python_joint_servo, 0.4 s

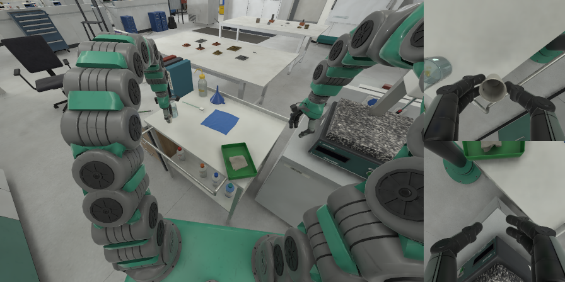R joints 4 4 7 22 -14 26 -19, 511 -308 212, 0 0 -100, 97 26 0, 40, tips 0 -29 145, 12 28 146, -12 28 147. L joints 14 11 -2 19 4 24 2, 632 331 118, 1 0 -100, -97 -26 -1, 31, tips 0 24 145, 12 -23 147, -12 -25 147. Camera 28 9 639, 66 8 -75, 12 -99 0
right.servo_j([0.064, 0.063, 0.120, 0.393, -0.242, 0.462, -0.326])
right.gripper.move(0.040)
right.move_thumb(0.000, -0.029, 0.145)
right.move_index(0.012, 0.028, 0.146)
right.move_middle(-0.012, 0.028, 0.147)
left.servo_j([0.245, 0.187, -0.040, 0.326, 0.070, 0.423, 0.039])
left.gripper.move(0.031)
left.move_thumb(0.000, 0.024, 0.145)
left.move_index(0.012, -0.023, 0.147)
left.move_middle(-0.012, -0.025, 0.147)

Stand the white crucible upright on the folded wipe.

right.move_middle(-0.012, 0.029, 0.147)
left.servo_j([0.125, 0.138, -0.079, 0.382, 0.158, 0.400, 0.144])
left.gripper.move(0.017)
left.move_thumb(0.000, 0.016, 0.142)
left.move_index(0.012, -0.018, 0.145)
left.move_middle(-0.012, -0.018, 0.145)
